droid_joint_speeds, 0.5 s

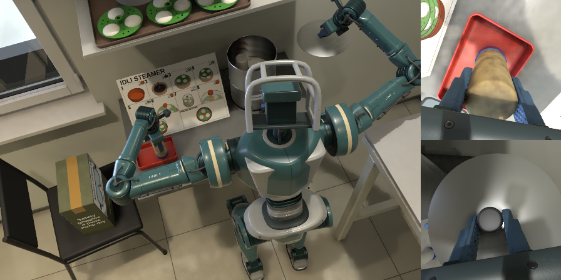R joints 114 71 -79 105 -81 91 -164, 465 -326 336, 47 18 -87, 37 -93 0, 31. L joints 126 97 -126 124 -93 92 136, 314 414 92, 0 0 -100, -95 -31 0, 49. Torso joints 356. Base. Camera -614 245 1491, 53 -3 -84, -22 -97 -11

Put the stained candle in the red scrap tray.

[0.00, 0.00, 0.00, 0.00, 0.00, 0.00, 0.00, 1.00, -0.09, -0.01, 0.02, 0.00, -0.03, -0.07, 0.01, 0.64, 0.002, 0.000, 0.000, 0.000]
